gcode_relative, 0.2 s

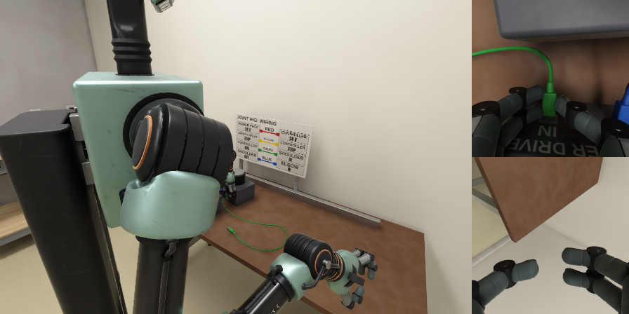R 471 -308 237, 78 -14 -61, 62 26 74, 22, tips 0 -20 130, 12 19 131, -12 20 131. L 480 444 59, 0 -5 -100, -23 97 -5, 9, tips 0 12 144, 12 -14 146, -12 -14 146. Base. Camera 0 -498 717, 45 81 -38, 88 -48 2

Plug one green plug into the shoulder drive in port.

T1 G91 G1 X0.4 Y0.0 Z-0.2
T2 G91 G1 X-3.5 Y-1.0 Z-0.7 A1.3 B-1.0 C-0.1 S9.8
T2 M100 (thumb) 0.0 14.9 6.6
T2 M100 (index) 0.0 -13.1 4.6
T2 M100 (middle) 0.0 -13.1 5.1
